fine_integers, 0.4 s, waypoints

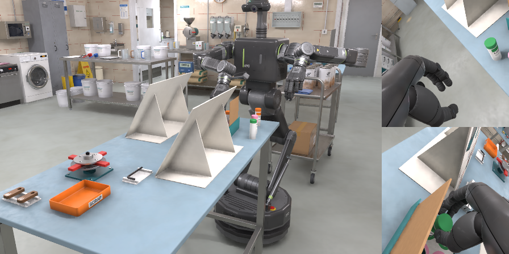R 577 142 968, 0 0 -100, 95 32 0, 23, tips 15 27 124, 24 64 125, 6 66 125, -10 43 56, -22 42 51. L 387 387 1051, 0 0 -100, -99 -16 0, 31, tips 15 -24 124, 24 -70 125, 6 -69 125, -10 -40 66, -21 -39 60. Base. Camera 1825 1023 1380, -72 -62 -30, -65 76 -1
57695,14215,96782,18272,25511,-22,2285,1455,2749,12393,2424,6449,12465,572,6617,12533,-1037,4323,5587,-2200,4193,5077,38715,38716,105135,-23886,20397,-18,3050,1549,-2372,12413,2388,-6953,12521,637,-6890,12526,-996,-3985,6578,-2100,-3880,5988,0,0,0

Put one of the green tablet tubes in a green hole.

57715,14194,95756,18265,25508,-15,795,1569,4629,11801,2252,5535,12176,568,5620,12144,-1051,4352,5571,-2128,4108,5144,38712,38727,105132,-23887,20399,-24,3018,1561,-2293,12379,2330,-6968,12473,635,-6896,12523,-1004,-4074,6494,-2077,-3872,5993,-2,-15,-2
